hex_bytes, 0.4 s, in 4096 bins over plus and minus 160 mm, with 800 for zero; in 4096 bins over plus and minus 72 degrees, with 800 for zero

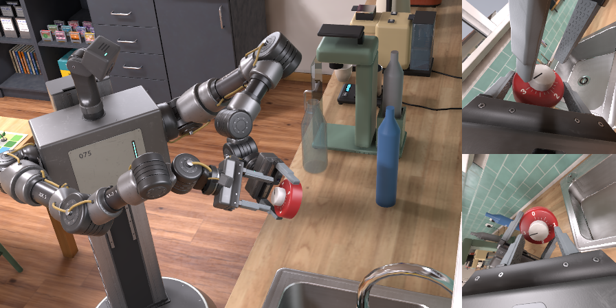R -16 954 1176, 88 46 11, -18 55 -81, 60. L 30 980 1185, 50 10 -86, -45 88 -16, 93. Camera 1228, -6 58 82, 99 10 0

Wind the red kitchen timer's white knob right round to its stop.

7667F83D980080080073974F76E7768227F77453E1
